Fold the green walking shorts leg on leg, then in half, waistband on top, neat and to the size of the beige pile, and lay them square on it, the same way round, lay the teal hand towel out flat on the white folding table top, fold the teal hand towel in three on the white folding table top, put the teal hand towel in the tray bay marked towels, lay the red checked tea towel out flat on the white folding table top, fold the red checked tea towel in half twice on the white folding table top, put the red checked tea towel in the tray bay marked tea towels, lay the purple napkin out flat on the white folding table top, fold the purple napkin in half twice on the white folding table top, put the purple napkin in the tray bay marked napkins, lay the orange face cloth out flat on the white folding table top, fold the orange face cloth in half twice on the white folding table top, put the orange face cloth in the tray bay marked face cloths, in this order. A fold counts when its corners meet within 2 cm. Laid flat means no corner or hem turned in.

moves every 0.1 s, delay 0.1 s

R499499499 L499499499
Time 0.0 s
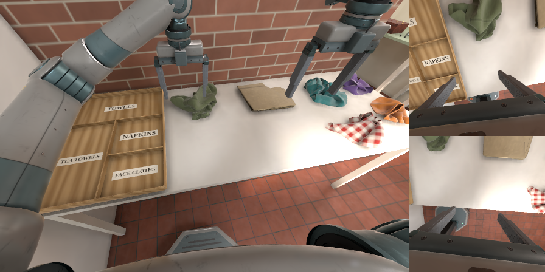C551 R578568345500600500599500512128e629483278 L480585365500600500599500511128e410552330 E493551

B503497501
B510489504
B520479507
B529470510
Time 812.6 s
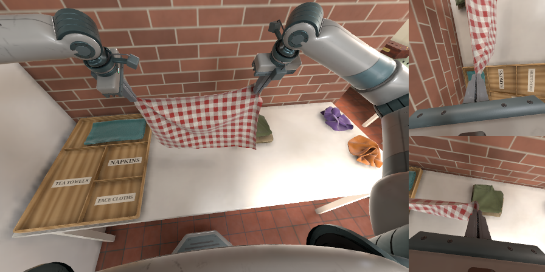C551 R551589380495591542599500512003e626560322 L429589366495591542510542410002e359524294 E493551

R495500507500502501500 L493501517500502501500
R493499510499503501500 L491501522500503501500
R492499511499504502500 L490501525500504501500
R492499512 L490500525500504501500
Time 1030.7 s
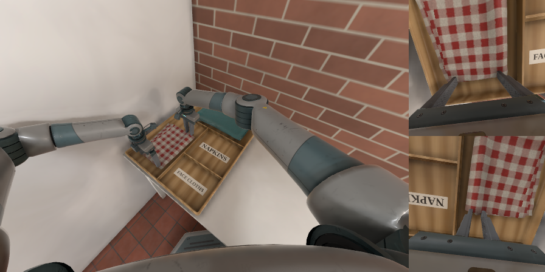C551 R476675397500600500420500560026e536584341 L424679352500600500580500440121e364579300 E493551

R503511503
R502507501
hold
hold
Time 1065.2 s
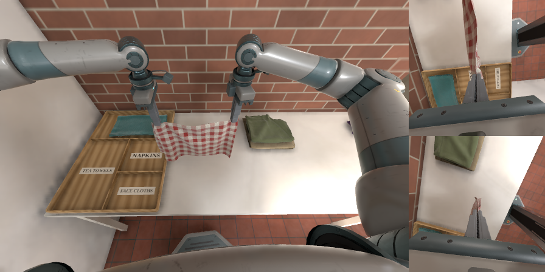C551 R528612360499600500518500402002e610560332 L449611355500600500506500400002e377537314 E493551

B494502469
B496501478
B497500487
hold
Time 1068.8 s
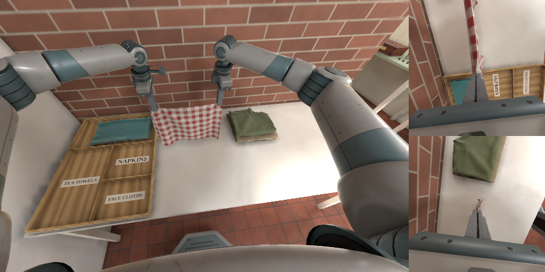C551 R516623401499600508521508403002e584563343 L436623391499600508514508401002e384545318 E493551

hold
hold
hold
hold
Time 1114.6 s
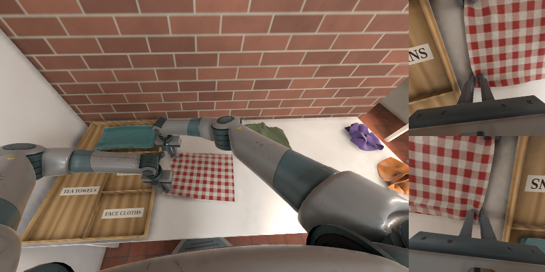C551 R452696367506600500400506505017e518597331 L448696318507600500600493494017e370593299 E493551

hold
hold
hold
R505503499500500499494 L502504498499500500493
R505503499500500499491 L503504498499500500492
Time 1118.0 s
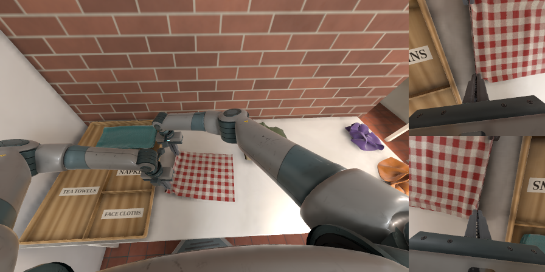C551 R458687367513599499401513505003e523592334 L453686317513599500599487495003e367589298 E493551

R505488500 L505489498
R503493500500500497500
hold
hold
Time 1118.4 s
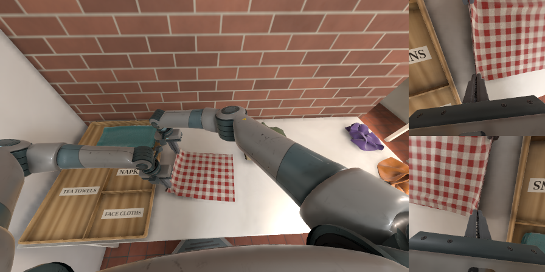C551 R459684367517598499402517505003e521590334 L454684317517599499598483495003e366588297 E493551

hold
hold
R505492499e503493504 L505492498
R510484500 L510484498
R516474499 L517475499
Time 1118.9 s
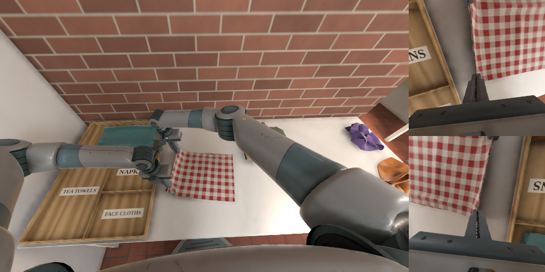C551 R459683367518598499402518505003e521589334 L455683317517598499598483495003e366588297 E493551

R522469499 L521471499
R526467498 L526469498
R529469497 L528469497e519488521
R530470497500500501500 L530470498500500502500
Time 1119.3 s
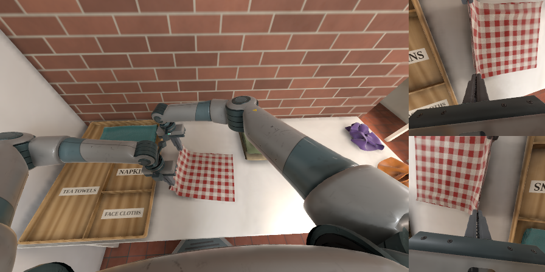C551 R465674366517598499402517505003e529584339 L461674317517598499598483495003e368585301 E493551

R532472497500501503500 L531472497500500503500
R534473497500500505500 L532475497500500505500
R537475497499500506500 L534478497500500506500
R539479497499500506500 L537481497500500507500
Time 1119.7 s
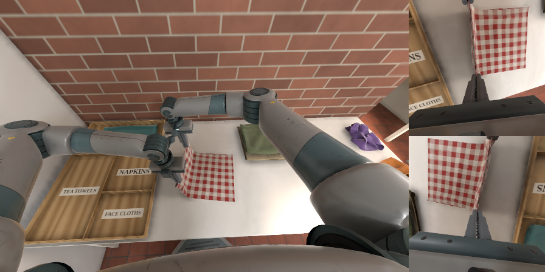C551 R474666366514599500401514505003e543579343 L470666316514599499599486495003e377582309 E493551

R540482497500501507500 L539484497501500507500
R540486497500500507500e556492501 L541487496501500507500
R539489497500500508500 L540489495501500508500
R534491498500500507500 L535492496500500507500e553495524
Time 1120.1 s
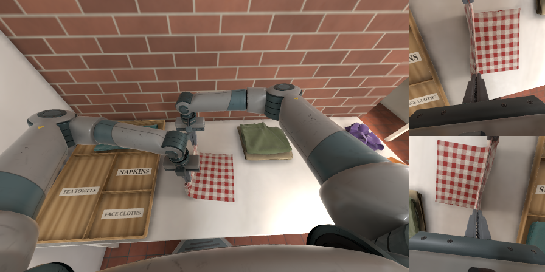C551 R487660365506600500400506505003e565575345 L483661315505600500600495495003e396581321 E493551

R528494498500500506500 L528494497500500506500e543495518
R518496499 L518497498
R509497499500500502500
hold
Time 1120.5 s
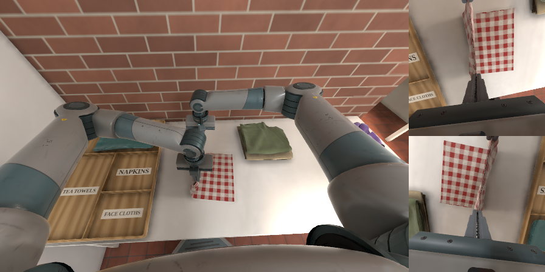C551 R494658365500600500400501505003e573575344 L489659315500600500600500495003e406579325 E493551

L500499498
hold
hold
hold
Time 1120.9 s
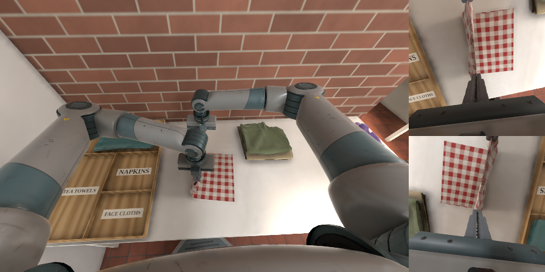C551 R495658365500600499400500505003e575575343 L490659315500600500600500495003e408579326 E493551

hold
R498499500 L498499499 B500499500
R496499500 L496500499 B500497500
R493499500 L493500499 B499495499
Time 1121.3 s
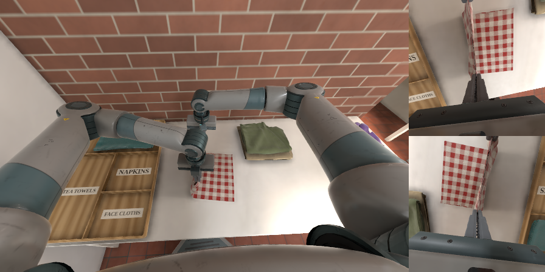C551 R494658365500600499400500505003e575575343 L490659315500600500600500495003e407579326 E493551

R490499500 L491500499 B498493498
R487499500 L488499498 B498491498
R484499499 L485499498 B498489498
R482499500501499500500 L482499499500499500500 B498488498
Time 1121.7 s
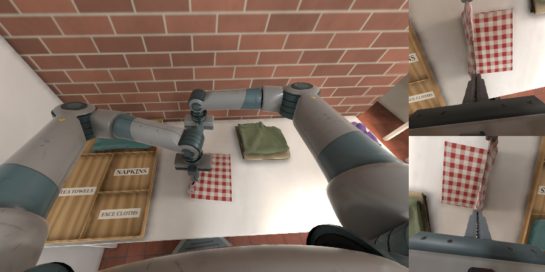C551 R491658365500600499400500505003e572575344 L487659315500600500600500495003e404579325 E493551

R479499501 L480499500 B498487497
R477499501 L478499500 B497486497
R476499501 L477499500 B497485497
R475499500500499500500 L476499499500499501500 B497484497
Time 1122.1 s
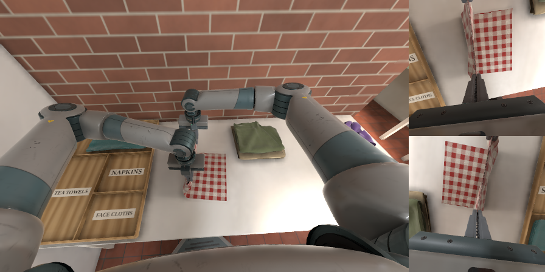C551 R485658365501600499400501504003e566575344 L481659315500600500600500496003e398578323 E493551

R474499500 L476499499 B497484497
R474499500 L476500499 B497484497
R474499500501499501500 L476500499500499500500e476493489 B497485497
R475499500 L476499499 B497485497
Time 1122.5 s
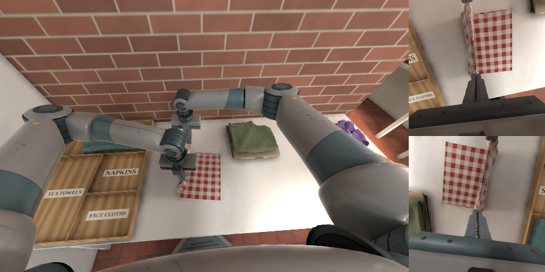C551 R476658366501600499400501503003e557576345 L473659316500600500600500496003e390577320 E493551

R476499500 L477499499 B498486497
R478499500501499500500 L479499499 B498487497
R480499500 L481499499 B498489498
R483499500 L484499499500499500500 B498490498
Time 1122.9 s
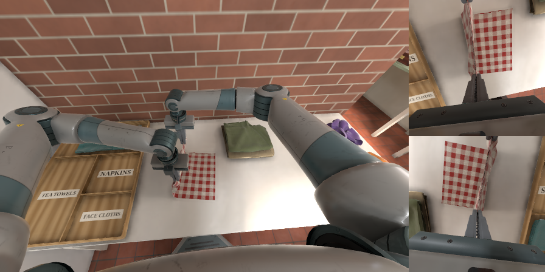C551 R469659366500600499400500502003e550577345 L466659316500600500600500497003e383576316 E493551

R485498499 L486499498 B498492498
R489499500 L489500499 B499493499
R492499499 L492500499 B499496500
R495499500 B500498500
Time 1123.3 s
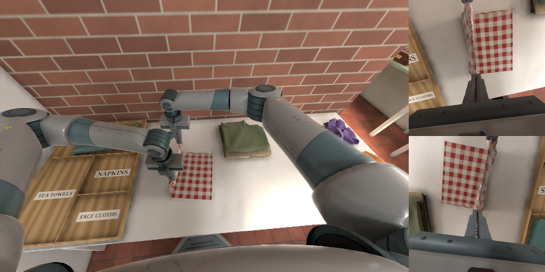C551 R464659366500600500400500502003e545577344 L462659316500600501600500498003e379575313 E493551

hold
L499499498
hold
hold
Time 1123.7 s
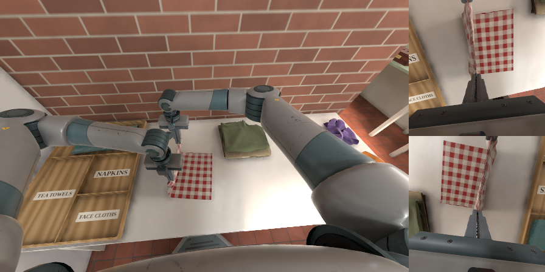C551 R464659366501600500400501502003e544577344 L461659316500600500600500498003e378575312 E493551

L501499499
R501499499
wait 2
R505502499500500502500 L506502498500500502500
R511505500500500504500 L512506497500500504500
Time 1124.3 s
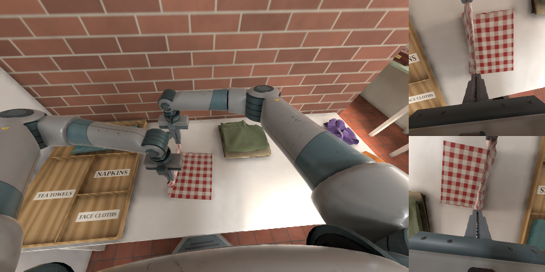C551 R463659366500600500400500502003e545577344 L461659316500600500600500498003e379575313 E493551

R520511500500500506500 L521512496500500506500
R526516500500500509500 L528516497500500509500
R531521500500500511500 L531519496500500510500
R533524499501500512500 L531522496500500511500
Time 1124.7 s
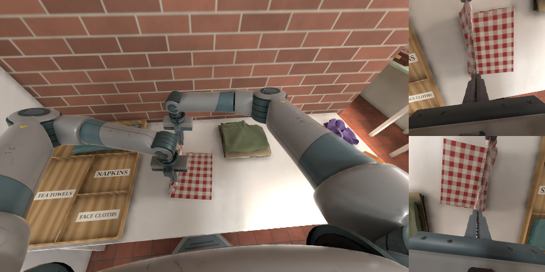C551 R468662366496600500400496502003e552580344 L466662316495600501600505498003e387578317 E493551

R532525499501500512500 L530524495500500511500
R529526499501500512500 L530526495500500511500
R527527500501500511500 L529527496500500511500
R527528500501500511500 L528529497500500511500e559519509
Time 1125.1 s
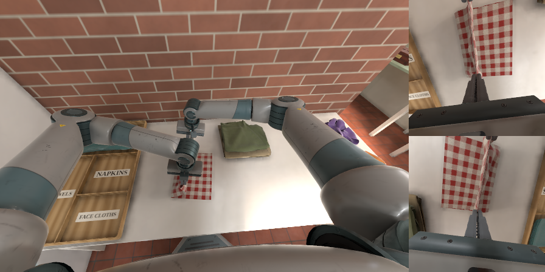C551 R478671366482598500402482502003e571588340 L476671315482598501598518498003e408586324 E493551

R526529500501500511500 L526529497500500511500
R525529501501500512500 L525529497500500511500
R522527501501500511500 L521526496500500510500
R518522502501500509500 L517522497500500508500
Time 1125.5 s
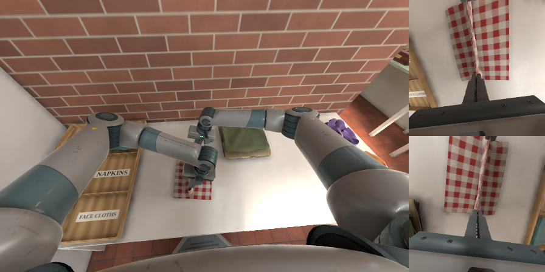C551 R485679366472596500404472502003e581594336 L483679315472596501596528498003e421590325 E493551

R512514502 L510515497500500506500
R506507503
L502503497
hold
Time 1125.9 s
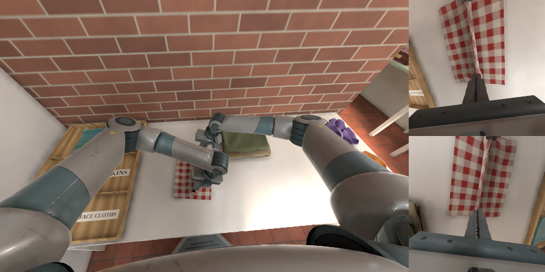C551 R489685366465593499407465502003e587598332 L487685315464593501593536498003e431594325 E493551

hold
hold
R500494500 L500495497
R500490499 L501490497
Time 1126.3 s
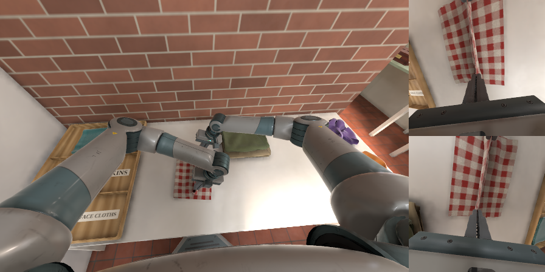C551 R490685366464593499407464502003e588598332 L487685315464593502593536499003e432595325 E493551

R501484498 L503484497
R504481498 L506481497
R506482498 L508482498
R507486498 L508486498
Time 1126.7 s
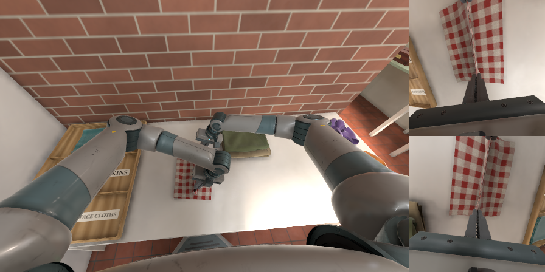C551 R490682366464593500407464501003e589597332 L488682315464593501593536498003e433593326 E493551

R505491499 L505491498
hold
hold
hold
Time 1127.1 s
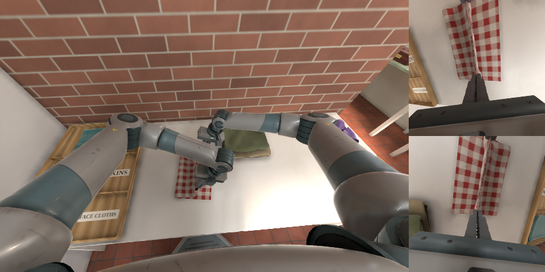C551 R492679365464593500407464502003e591595332 L490678315464593501593536498003e434592326 E493551

hold
hold
R503502499501500502500 L503502499500500501500
R506507499501500503500e507503496 L506507499500500502500
R510512499500501504500 L510513498500500504500
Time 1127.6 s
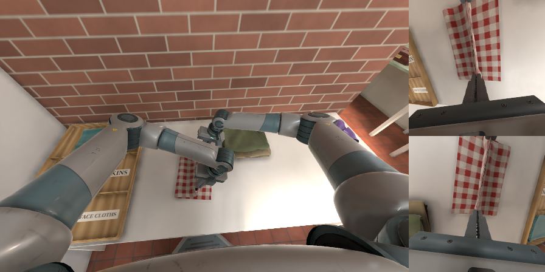C551 R492679365464593500407464501003e593595331 L491679315464593501593536498003e436592326 E493551

R511516500500501505500 L513518497500500505500
R513520500500500505500 L514521497500500505500
R514522500501500505500 L514523497500500504500
R514523500501500504500 L514523498500500504500e528513492
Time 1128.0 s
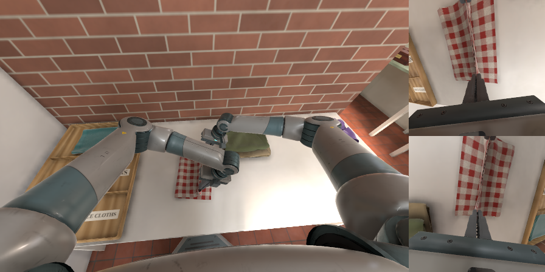C551 R496684365459591500409459502003e597598328 L494684315459591501591541498003e443596324 E493551

R513523500501500504500 L514523498500500503500e528512492
R511519500 L513519498500500503500
R510514500501500503500 L510514498500500502500
R506508501 L506508498
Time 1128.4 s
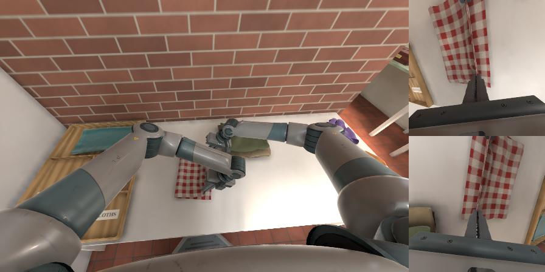C551 R500691365456590500410456501003e599601326 L498690315456590501590544498003e450599322 E493551

hold
hold
hold
hold
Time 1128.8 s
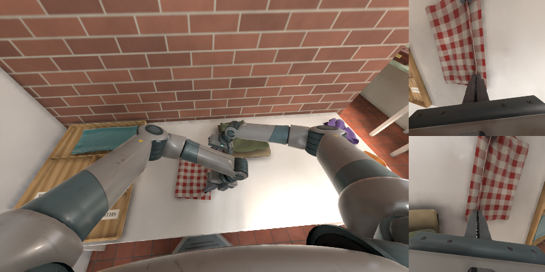C551 R501693366454589500411454501003e600603324 L500692315455589501589545498003e452600322 E493551

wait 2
R501499497 L502501493
R503500494 L503502489
R503500493 L503502489
hold
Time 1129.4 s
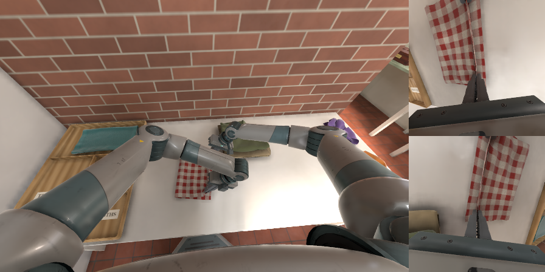C551 R502693365454589500411454501003e601603324 L501693314455589501589545498003e453600321 E493551

hold
hold
hold
R505496501500501500514 L505498497499500500513
R511495501500501499531 L511496497499500499531
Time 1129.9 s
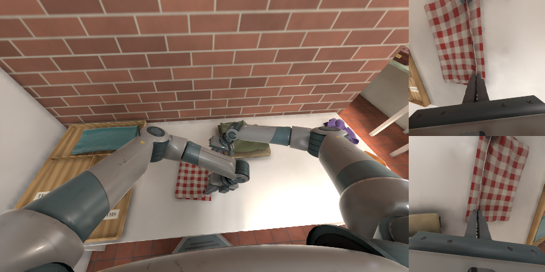C551 R502694363454589500411454501003e602603323 L501693313455589501589545498003e454601321 E493551

R516493499500500494500 L516493498500500494500
R518492497500500488500 L517491499500500489500
R510482498500500484500 L510481501500500484500
R501472498500500482500 L501471501500500482500
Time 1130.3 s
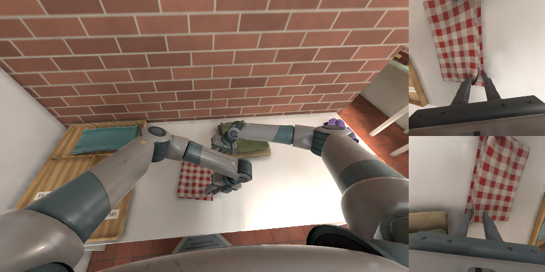C551 R507692364460592500408460502034e602599325 L505691312460592501592540498034e451600322 E493551

R491466499500500483500 L493467501500500483500
R487466499500500486500 L489468499500500486500
R489475498500500491500 L491477499
R495485499500500495500
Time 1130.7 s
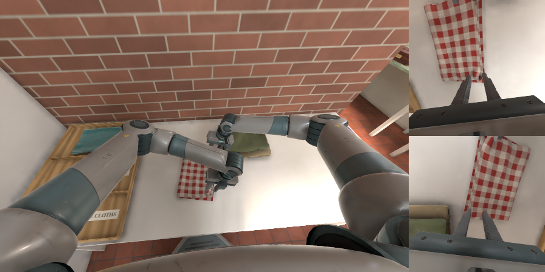C551 R506682364476597500403476502034e597592331 L505682313477597501597523498034e438595325 E493551

hold
hold
hold
hold
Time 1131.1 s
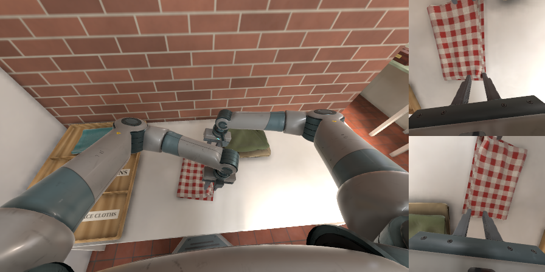C551 R505680364479598500402479502034e595591332 L504680313479598501598521498034e436595325 E493551

hold
hold
R498499499 L498499499
R497499499 L498500499
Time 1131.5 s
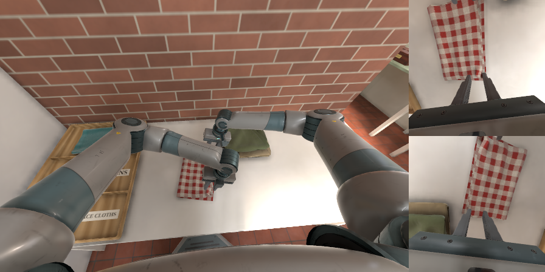C551 R505680364479598500402479502034e595591332 L504680313479598501598521498034e437595325 E493551

Le498497501
hold
hold
hold
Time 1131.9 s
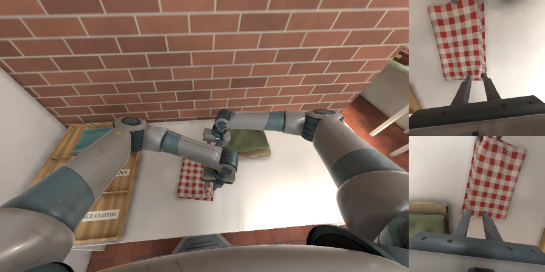C551 R504680364479598500402479502034e595592332 L503680313479598501598521498034e436594325 E493551

R504502501500500496503 L498502497500500496490
R508505503500500492495 L497506495499500492474
R511510505500500487500 L497511493499500486500
R511514505500500483500 L497515492500500483494
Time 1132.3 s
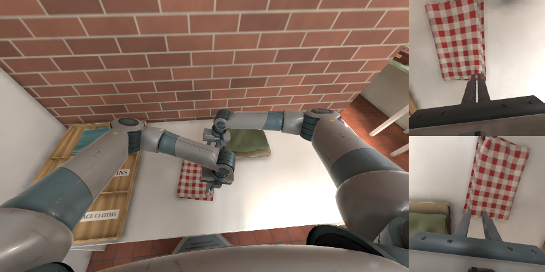C551 R506681364483599500401483502029e593591333 L503681312483599500599517498006e434595325 E493551

R509519503500500485500e470500511 L498519492500500485500
R506521501500500489500 L500522493500500489500
R505524501500500493500 L501524494
R503525500 L502525494e496514492
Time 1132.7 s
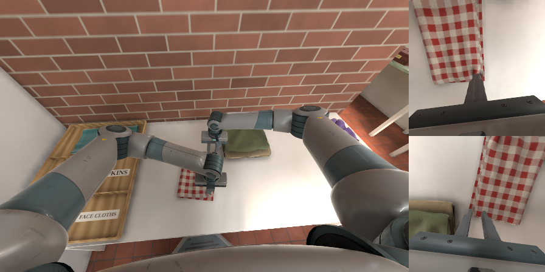C551 R509688366498600500400498502029e585591336 L503688310499600500600501498000e423601321 E493551

R502522500 L501523496
R500517499 L501518497
R499511499 L500512498
hold
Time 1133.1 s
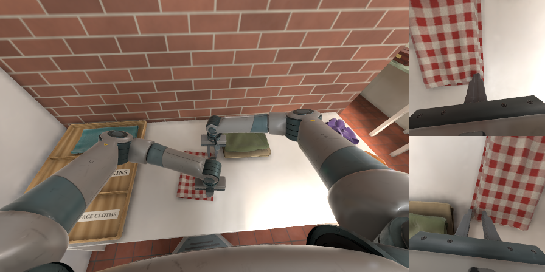C551 R509694366500600499400500502029e582594336 L503694309500600500600500498000e423604319 E493551

R499501499
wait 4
R500499499
R501499499
hold
hold
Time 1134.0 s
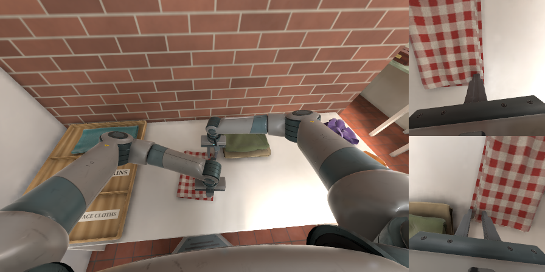C551 R509695366500600500400500502029e582595335 L504695309500600500600500498000e423605319 E493551

hold
R499500499500500500495
R498500499500500500490
R497499499
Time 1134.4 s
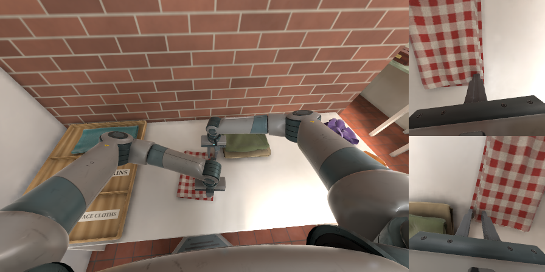C551 R509695366500600500400500502019e582595335 L504695309500600500600500498000e423605319 E493551

R497499499500500500497
R497499499
R497499499500500500495
R497499499
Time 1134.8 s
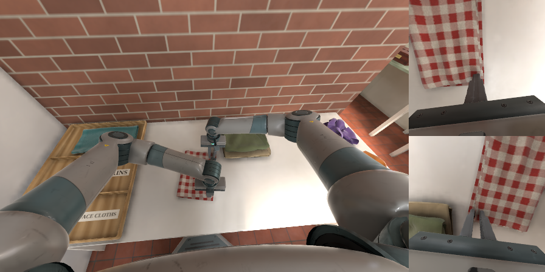C551 R508695366500600500400500502013e581595336 L504695309500600500600500498000e423605319 E493551

R497500499
R497500499
hold
hold
